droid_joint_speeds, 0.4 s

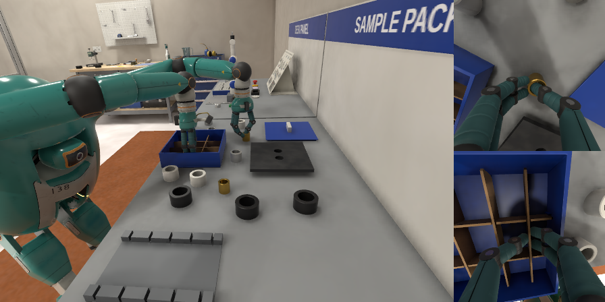R joints 137 -8 -88 44 107 -90 152, 420 244 884, 5 -11 -99, 29 -95 13, 0, tips 0 -9 145, 12 8 147, -12 8 146. L joints 99 92 -73 83 -79 87 60, 532 464 888, 0 0 -100, 71 70 0, 2, tips 0 11 145, 12 -8 147, -12 -8 147. Torso joints 381. Base. Camera 831 -398 1247, -36 83 -43, 93 37 -5

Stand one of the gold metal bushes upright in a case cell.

[0.00, 0.01, 0.00, 0.01, 0.00, 0.00, 0.01, 0.89, 0.000, -0.018, 0.001, 0.000, 0.016, 0.000, 0.000, 0.021, 0.001, 0.00, 0.00, 0.00, 0.00, 0.00, 0.00, 0.00, 1.00, 0.000, -0.063, -0.030, 0.000, 0.037, -0.021, 0.000, 0.037, -0.021, 0.000, 0.000, 0.000, 0.000]
